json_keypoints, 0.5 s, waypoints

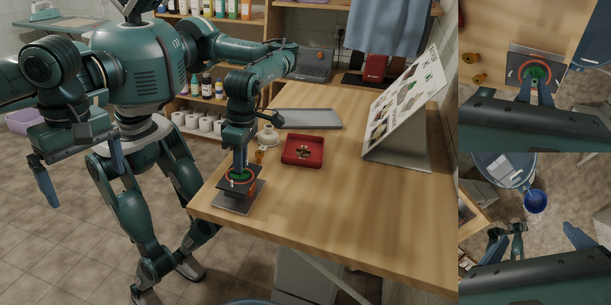R 381 -381 214, 0 0 -100, 0 -100 0, 110. L 441 -37 92, 0 -1 -100, 28 -96 1, 14. Base. Camera 857 -560 560, -55 64 -54, 76 65 0
{"right": {"points": [381.4, -381.2, 334.0, 381.5, -316.1, 214.0, 381.4, -446.1, 214.0]}, "left": {"points": [440.4, -36.3, 212.3, 445.4, -53.3, 92.4, 436.0, -20.7, 92.2]}, "base": [0.0, 0.0, 0.000]}

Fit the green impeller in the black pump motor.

{"left": {"points": [440.2, -36.3, 211.3, 447.3, -60.0, 91.4, 434.0, -14.0, 91.1]}, "base": [-0.1, 0.0, 0.000]}
